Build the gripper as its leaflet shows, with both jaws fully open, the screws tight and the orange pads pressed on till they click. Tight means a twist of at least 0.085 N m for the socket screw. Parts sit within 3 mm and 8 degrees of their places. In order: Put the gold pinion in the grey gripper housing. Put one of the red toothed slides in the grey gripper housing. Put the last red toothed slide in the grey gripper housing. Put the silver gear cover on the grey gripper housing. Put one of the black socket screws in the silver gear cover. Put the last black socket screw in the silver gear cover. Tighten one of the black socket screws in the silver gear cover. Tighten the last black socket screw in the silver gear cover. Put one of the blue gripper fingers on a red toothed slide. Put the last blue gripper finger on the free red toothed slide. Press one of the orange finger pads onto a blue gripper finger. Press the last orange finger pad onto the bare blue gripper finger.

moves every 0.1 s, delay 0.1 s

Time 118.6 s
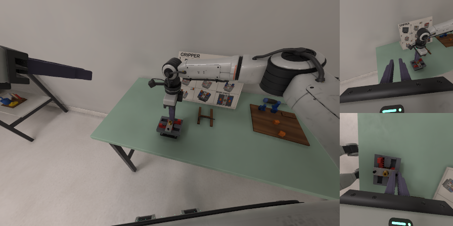C548 R503616346501600500533500594008e566532309 L443540322535558573590500457019e365538236 E493548

R499499501500552500500
R499499501500552500500
R499499502501552500500
R499499502501552500500
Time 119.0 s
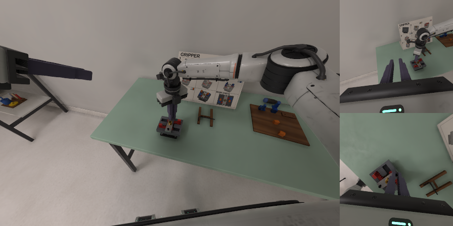C548 R503616346501600499591500542008e565531309 L443540322535558573590500457019e365538236 E493548

R499499502501552500500
R499499502501553500500
R500499502501553500500
R500499502501552500500
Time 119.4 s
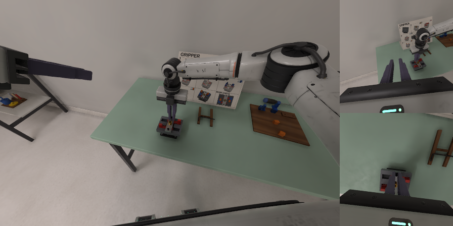C548 R503616346501600499593499464008e565530309 L443540322535558573590500457019e365538236 E493548

R500499501501552500500e499492499
R500499501500552500500
R500499501500552500500
R500499501500552500500
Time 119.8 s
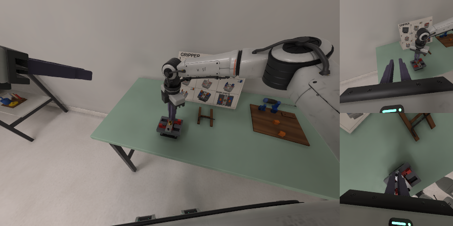C548 R503616346500600499539499408008e564528308 L443540322535558573590500457019e365539236 E493548

R500499501501540500500
R500499501501519500500
R500499501500505500500
hold
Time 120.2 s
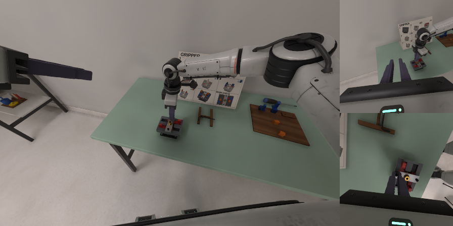C548 R503616346500600500484500401008e564526308 L443541322535558573590500457019e365538236 E493548

hold
R500499500500499500508
hold
hold
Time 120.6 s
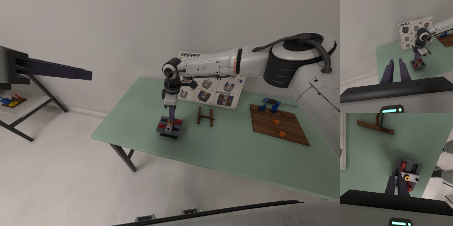C548 R503616346500600499484499401009e564526308 L443541322535558573590500457019e365538236 E493548

hold
R500501500500488500500
R500501500500467500500
R501500500500453500500
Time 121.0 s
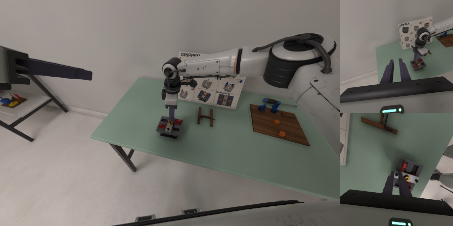C548 R503616346500600499498499400016e564526308 L443541322535558573590500457019e365539236 E493548

R501500500500448500500
R500500500500447500500
R500500500500448500500
R500500500501448500500e499501501
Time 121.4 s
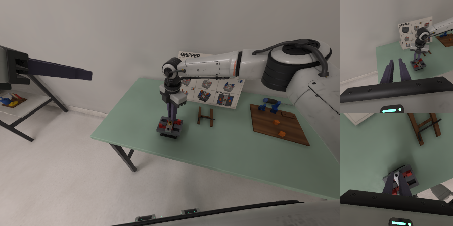C548 R503616346500600499570499428016e565529308 L443541322535558573590500457019e365538236 E493548

R500500500501448500500
R500500500500448500500
R500500500500448500500
R500500500500448500500
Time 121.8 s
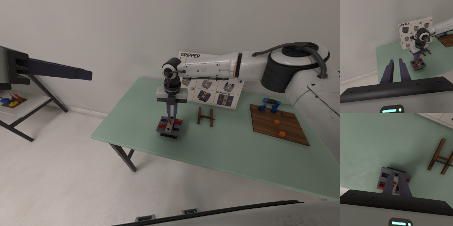C548 R503616346501600500600499500016e565530309 L443541322535558573590500457019e365538236 E493548

R500500500500448500500
R500501500500448500500
R500500500500447500500
R500500500500447500500
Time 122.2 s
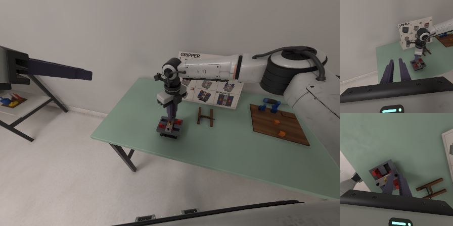C548 R503616346500600500570499572016e566532309 L443541322535558573590500457019e365538236 E493548

R500500500500448500500
R500500500500448500500e501501500
R500500500500448500500
R500500500500448500500
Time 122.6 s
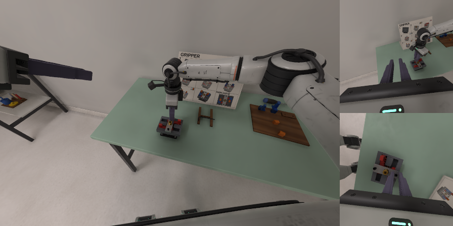C548 R503616346500600501497499600016e567533309 L443541322535558573590500457019e365539236 E493548

R500500500500448500500
R500500500500448500500
R500500500500448500500
R500500500500448500500
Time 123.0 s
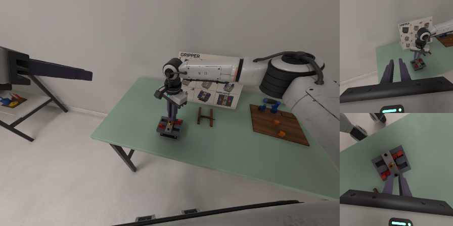C548 R503616346499600500426499567016e567534309 L443541322535558573590500457019e365539236 E493548

R500500500500447499500
R500500500500447499500
R499500500500448500500e499500500
R500500500500448500500
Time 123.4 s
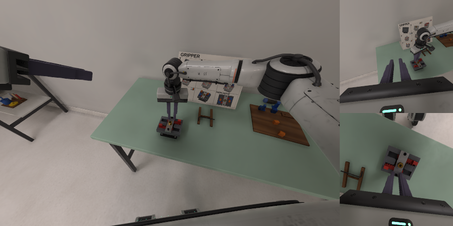C548 R503616346500600500400500493016e567536309 L443541322535558573590500457019e365539236 E493548

R500500500500448500500
R500500500500460500500
R500500500500481500500
hold
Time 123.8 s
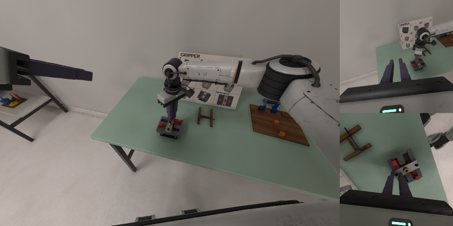C548 R503616346500600500425499434016e567536309 L443541322535558573590500457019e365539236 E493548

hold
R500500500500500500483
hold
hold
hold
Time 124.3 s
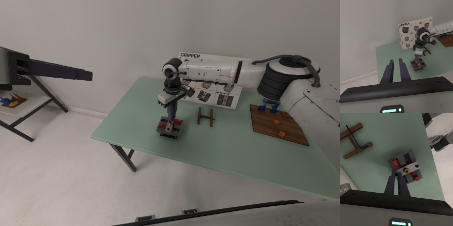C548 R503616346500600499426499433009e567536309 L443541322535558573590500457019e365539236 E493548

hold
hold
R500500500500512500500
R500500500500533500500
R500500500500547500500
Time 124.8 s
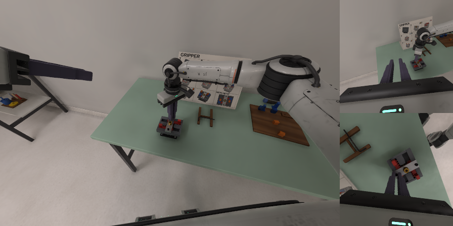C548 R503616346500600500417499444009e567536309 L443541322535558573590500457019e365539236 E493548

R500500500500552500500e499496500
R500500500500552500500
R499500500500552500500
R499500500500552500500
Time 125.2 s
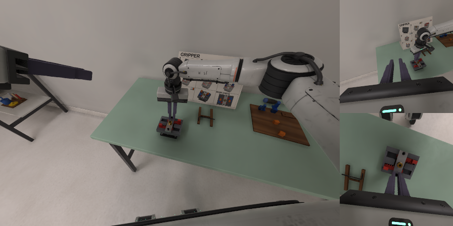C548 R503616346500600500402500519009e567535309 L443540322535558573590500457019e365538236 E493548

R499500500500552500500
R499500500500552500500
R499500500500552500500e498496500
R499500500500552501500
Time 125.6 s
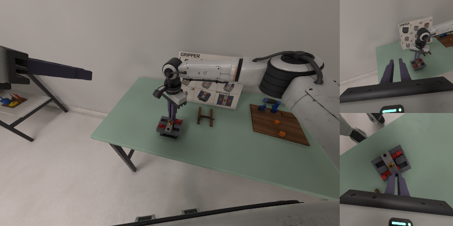C548 R503616346500600500446500584009e567534309 L443540322535558573590500457019e365539236 E493548

R499500501501553501500
R499500501501553500500
R499500501500552500500
R499500501500552500500
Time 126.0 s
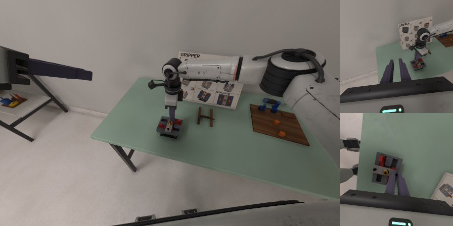C548 R503616346501600500523500597009e566533309 L443541322535558573590500457019e365539236 E493548

R499500501501552500500e497494500
R499500501501552500500
R499500501501552501500
R499500502501552501500
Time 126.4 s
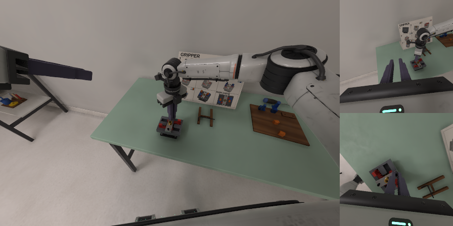C548 R503616346501600500586499552009e566531309 L443541322535558573590500457019e365539236 E493548

R499500502500552500500
R499500502500552500500
R499500502501553500500
R500499502501553500500
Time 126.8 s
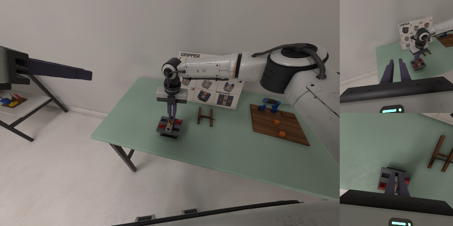C548 R503616346501600499597499475009e565530309 L443541322535558573590500457019e365539236 E493548

R500499502501552500500e497493500
R500499501501552500500
R500499501501552500500
R500499501500552500500
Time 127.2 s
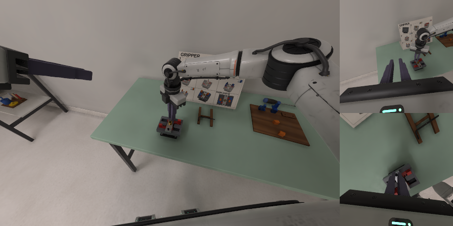C548 R503616346500600500549500413009e565528308 L443541322535558573590500457019e365538236 E493548

R500499501500552500500
R500499501500540500500
R500499501500519500500
R500499501500505500500
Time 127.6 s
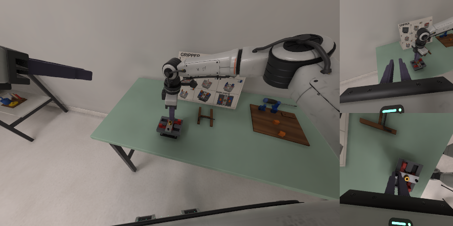C548 R503616346500600499486499401009e564527308 L443541322535558573590500457019e365539236 E493548

hold
hold
R500499501500499500515
R500499501500499500508
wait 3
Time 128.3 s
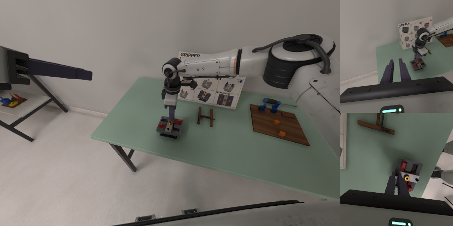C548 R503616346500600499485499401010e564527308 L443541322535558573590500457019e365539236 E493548

R500501499500500500500
R500501499500489500500
R501500499500468500500
R501500500500453500500
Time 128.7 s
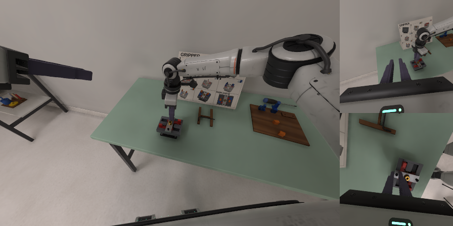C548 R503616346500600500491500400017e564527308 L443541322535558573590500457019e365539236 E493548

R500500500500449500500
R500500500500449500500
R500501500500449500500
R500500500500450500500e500501500
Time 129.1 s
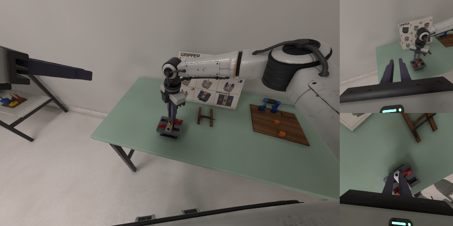C548 R503616346500600499561499421017e565529308 L443541322535558573590500457019e365539236 E493548

R500500500501450500500
R500500500501449500500
R500500500500449500500
R500500501500449500500
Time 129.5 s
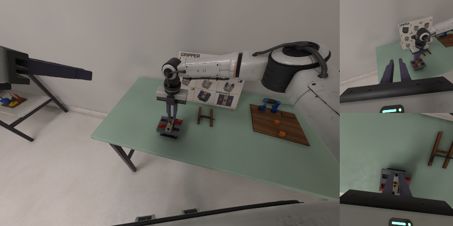C548 R503616346501600500599500486017e565530309 L443541322535558573590500457019e365539236 E493548

R500500500500449500500
R500500500500449500500
R500500500500450500500
R500500500500450500500
